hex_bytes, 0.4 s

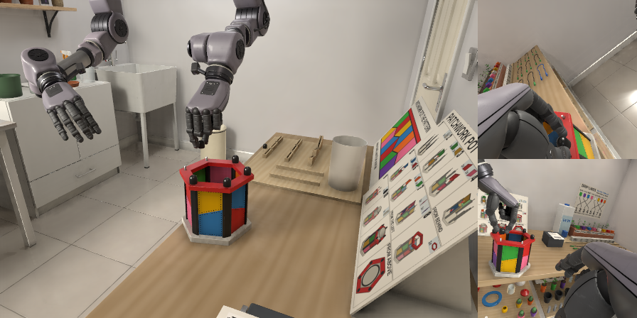R -356 243 733, 46 89 -2, 43 -24 -87, 96, tips 15 -12 123, 26 105 124, 5 106 125, -16 106 122, -40 102 103. L -81 242 674, 0 100 -1, 39 0 92, 3, tips 15 -33 124, 21 -59 126, 5 -43 68, -11 -41 60, -27 -38 55. Base. Camera 426, 1 39 92, 100 -2 0

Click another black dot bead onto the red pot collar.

800800800800800800000800800800800800800800800800800800800800800800800800800800800800FFF800800800800800800800800800800800800800800800B2D7B57FF
